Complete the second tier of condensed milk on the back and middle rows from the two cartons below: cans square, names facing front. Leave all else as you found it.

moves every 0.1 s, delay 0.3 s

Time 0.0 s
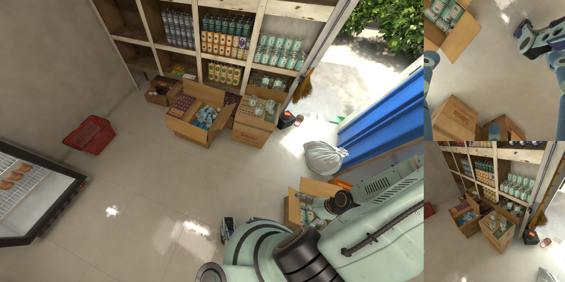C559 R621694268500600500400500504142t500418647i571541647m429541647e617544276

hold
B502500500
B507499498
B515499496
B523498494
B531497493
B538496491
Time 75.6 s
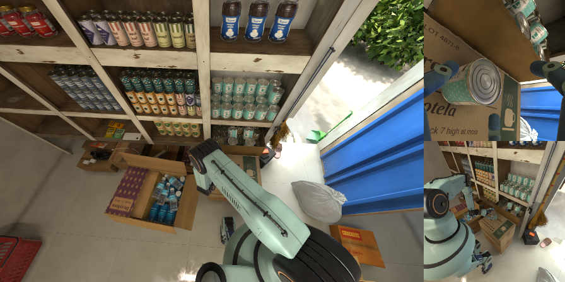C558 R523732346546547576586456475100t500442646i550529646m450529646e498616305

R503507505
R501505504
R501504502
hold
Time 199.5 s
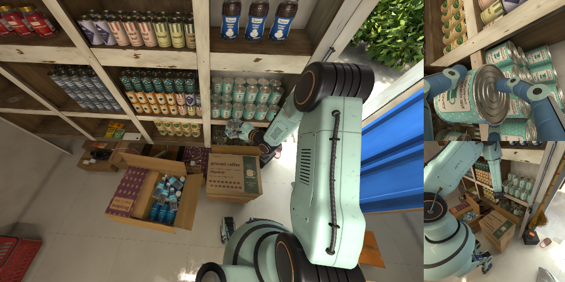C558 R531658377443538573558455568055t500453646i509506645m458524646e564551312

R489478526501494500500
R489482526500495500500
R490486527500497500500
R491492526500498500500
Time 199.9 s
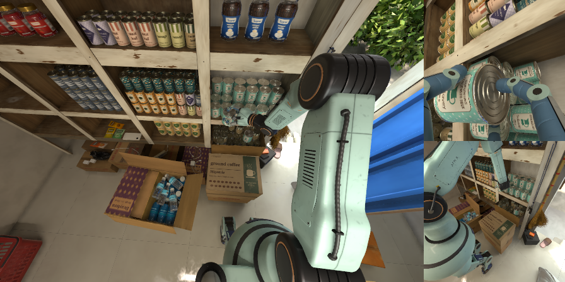C558 R526647389436538567549454574055t500453646i509506645m458524646e563545309

R492496525m533476487
R492499524
R492502524i482489488
R492502525
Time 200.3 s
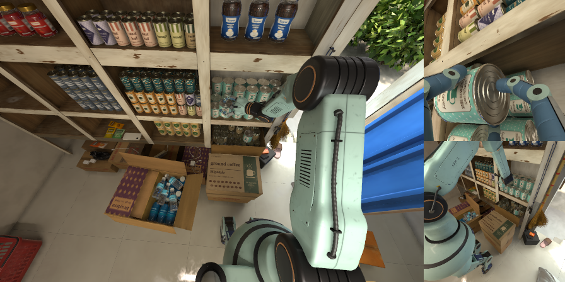C558 R522642401432538563546455577055t500453646i509506645m458524646e561547310

R492502525
R493501523
R494501522
R494501521
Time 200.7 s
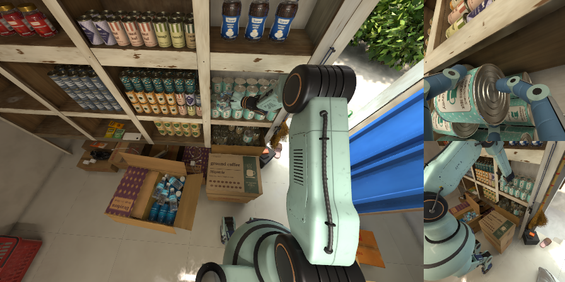C558 R518643411432538563546455577055t500453646i509506645m458524646e559553314

R494502520t500527493i483490489
R494501518
R494500517
R495500517
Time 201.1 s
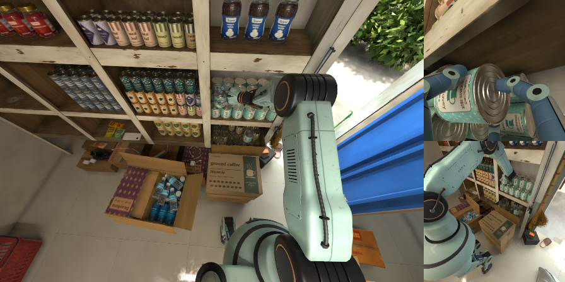C558 R515644421432538563546455577055t500453646i509506645m458524646e557560318

R495500517
R496500515
R496500513
R496500511
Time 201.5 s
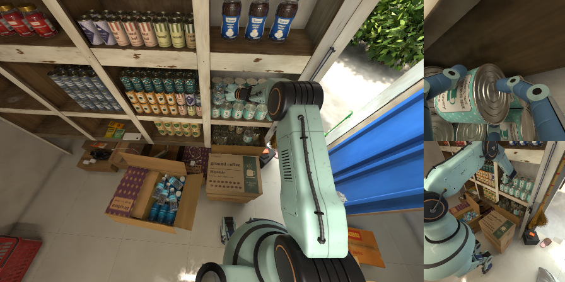C558 R512645429432538563546455577055t500453646i509506645m458524646e556567320

R497499509t500528492i484490489m534476486
R498499506
R499499504
Ri484491490
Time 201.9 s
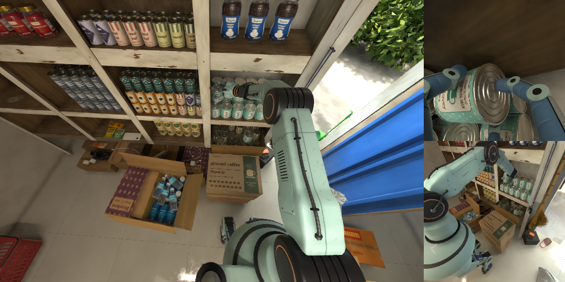C558 R511645435432538563546455576055t500453646i509506645m458524646e555573322

hold
hold
R500499500
R499499501
